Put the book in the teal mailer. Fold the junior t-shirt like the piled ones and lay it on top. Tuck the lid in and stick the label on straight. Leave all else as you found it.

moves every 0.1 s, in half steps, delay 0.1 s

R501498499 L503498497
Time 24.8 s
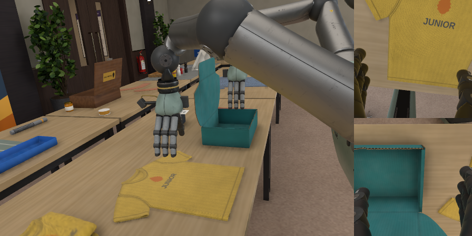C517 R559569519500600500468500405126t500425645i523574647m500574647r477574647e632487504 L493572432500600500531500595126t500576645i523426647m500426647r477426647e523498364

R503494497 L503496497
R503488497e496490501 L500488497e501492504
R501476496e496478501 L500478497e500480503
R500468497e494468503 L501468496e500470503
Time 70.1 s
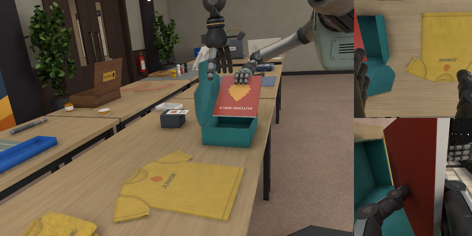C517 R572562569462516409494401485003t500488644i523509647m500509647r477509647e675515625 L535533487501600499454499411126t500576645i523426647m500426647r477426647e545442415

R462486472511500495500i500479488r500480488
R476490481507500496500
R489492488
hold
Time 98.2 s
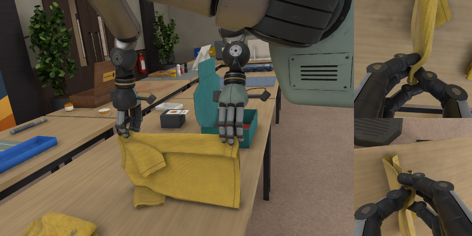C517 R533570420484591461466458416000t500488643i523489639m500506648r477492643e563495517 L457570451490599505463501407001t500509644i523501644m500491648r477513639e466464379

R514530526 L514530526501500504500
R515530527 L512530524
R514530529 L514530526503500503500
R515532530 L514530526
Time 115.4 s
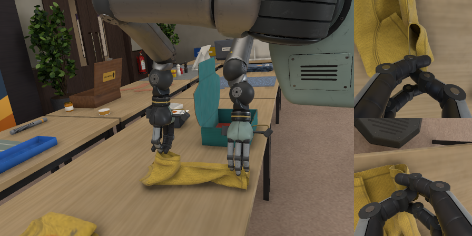C517 R540602436486593466468463413000t500497639i523486639m500509650r477486639e572499523 L481589457490599490459487410000t500504642i523514639m500493648r477514639e474478402

R505506509494500503500 L514524531493522504500
R504508507494500503500 L514522529493522504500
R504510507494500503500e539522515 L514522529494520503500
R504512504494500503500e541528513 L512524527494518503500
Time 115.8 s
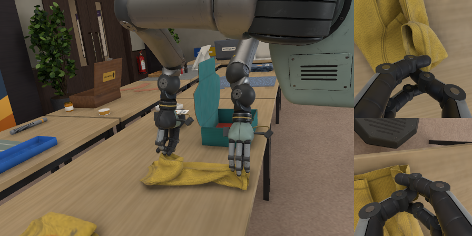C517 R541603438484591462469458415000t500497639i523486639m500509650r477486639e579501526 L484594464485598486446481418000t500504642i523514639m500493648r477514639e483482413

R504514504494502503500e535526508 L512524527493518504500
R503516503494502503500 L512526524491516503500e546538539
R503516503494500503500 L512528524491514503500e547550535
R500516503494500503500 L512530524491514503500e553552532
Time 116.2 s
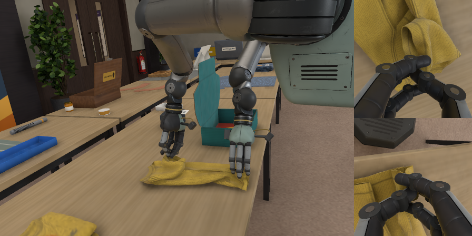C517 R542607439482589458469454417000t500497639i523486639m500509650r477486639e586506528 L486600470482597483436475428000t500504642i523514639m500493648r477514639e492488421

R500516503494500503500 L514530523494514503500e552552531
R501512501 L515526527497514503500e548560524
R501510501496500501500 L512520524496512504500e549586514
R501510501496500501500 L507514504494508503500e532576505
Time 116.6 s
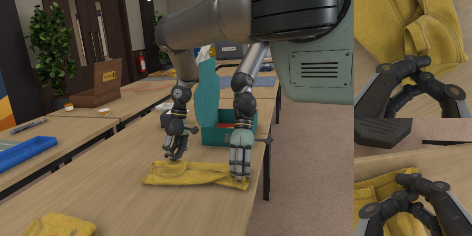C517 R542610440481587454470450419000t500497639i523486639m500509650r477486639e590508528 L489606477478596480429470436000t500504642i523514639m500493648r477514639e502500427

R501508501 L502508490e516540502
R500504497499500501500 L497500494500500500500e508516503
Lm500523489
L501496496500500500500
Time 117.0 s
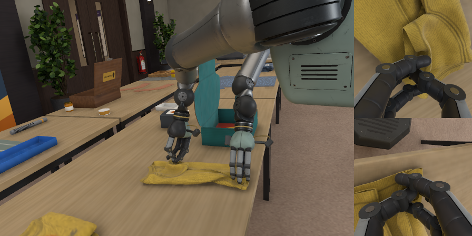C517 R542612441480585452470448420000t500497639i523486639m500509650r477486639e592510528 L490609478477595478427468439000t500504641i523514639m500493649r477514639e506510427

hold
hold
hold
L499498496
